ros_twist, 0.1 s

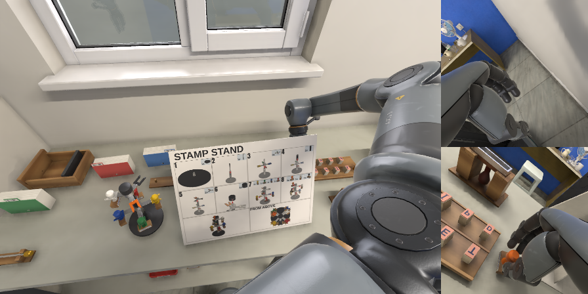R 361 -540 49, -2 -5 -100, -93 36 0, 23, tips 17 27 123, 25 66 125, 6 67 124, -13 40 67. L 378 445 262, 0 0 -100, 91 -42 0, 42, tips 16 -18 123, 26 -76 124, 6 -76 124, -13 -40 67. Base. Camera 120 -40 618, 61 -35 -72, -49 -87 0

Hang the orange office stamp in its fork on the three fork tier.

right_twist: {linear: {x: 0.000, y: 0.000, z: 0.000}, angular: {x: 0.00, y: 0.00, z: 0.00}}
right_gripper: {position: 0.017}
right_thumb: {thumb_x: 0.000, thumb_y: 0.000, thumb_z: 0.000}
right_index: {index_x: -0.001, index_y: -0.011, index_z: 0.000}
right_middle: {middle_x: 0.000, middle_y: -0.009, middle_z: 0.000}
right_ring: {ring_x: 0.000, ring_y: 0.000, ring_z: 0.000}
left_twist: {linear: {x: 0.000, y: 0.000, z: 0.000}, angular: {x: 0.00, y: 0.00, z: 0.00}}
left_gripper: {position: 0.042}
left_thumb: {thumb_x: 0.000, thumb_y: 0.000, thumb_z: 0.000}
left_index: {index_x: 0.000, index_y: 0.000, index_z: 0.000}
left_middle: {middle_x: 0.000, middle_y: 0.000, middle_z: 0.000}
left_ring: {ring_x: 0.000, ring_y: 0.000, ring_z: 0.000}
cmd_vel: {linear: {x: 0.000, y: 0.000}, angular: {z: 0.00}}
